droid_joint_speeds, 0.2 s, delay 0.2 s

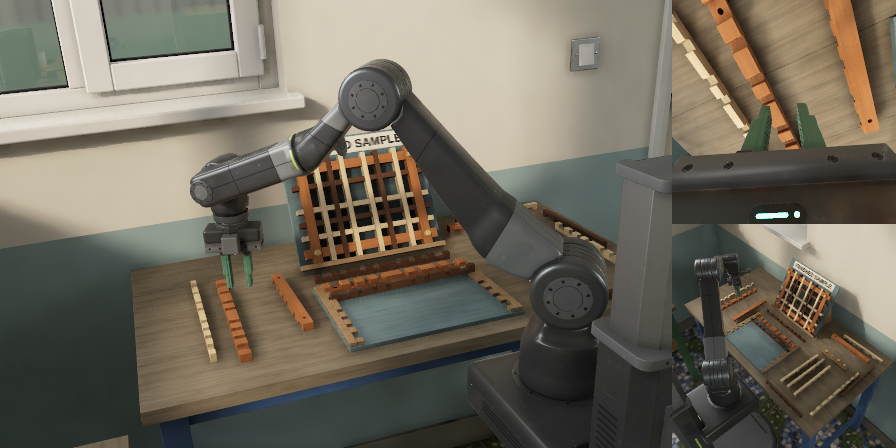R joints -55 52 58 0 70 74, 478 479 879, 0 -1 -100, -32 -95 1, 28. Torso joints 389. Base. Camera -788 621 1481, 90 -25 -36, -29 -95 -6

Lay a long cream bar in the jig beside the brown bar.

[-0.09, 0.25, -0.51, -0.02, 0.26, -0.43, 0.74, 0.000, 0.000, 0.000, 0.00]
